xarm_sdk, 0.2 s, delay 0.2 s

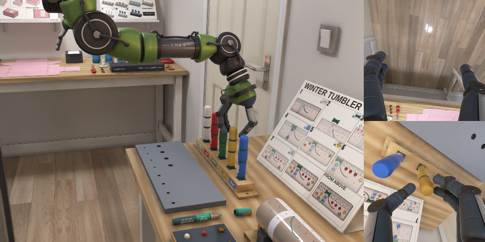R 584 -285 136, -3 11 -99, -53 84 11, 30, tips 0 -24 145, 12 23 146, -12 23 146. L 253 741 238, 0 0 -100, -100 0 0, 126, tips 0 75 145, 12 -74 147, -12 -74 147. Base. Camera 72 -1178 519, 34 88 -33, 93 -36 2
right.set_servo_cartesian([584.4, -285.1, 135.7, 173.7, 1.9, -148.0])
right.set_gripper_position(202)
right.move_thumb(0.0, -24.4, 144.9)
right.move_index(11.5, 22.9, 146.2)
right.move_middle(-11.5, 22.5, 146.1)
left.set_servo_cartesian([253.5, 740.9, 238.2, 179.9, -0.1, -90.0])
left.set_gripper_position(850)
left.move_thumb(0.0, 75.2, 145.4)
left.move_index(11.5, -74.1, 146.5)
left.move_middle(-11.5, -74.1, 146.5)
base.move(0.0, 0.0, 0.0)

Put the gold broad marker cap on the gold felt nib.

right.set_servo_cartesian([584.2, -285.1, 145.4, 173.7, 1.9, -148.0])
right.set_gripper_position(212)
right.move_thumb(0.0, -25.4, 144.9)
right.move_index(11.5, 24.0, 146.2)
right.move_middle(-11.5, 23.7, 146.1)
left.set_servo_cartesian([253.4, 741.0, 238.1, 179.9, -0.1, -90.0])
base.move(0.2, 0.1, 0.0)
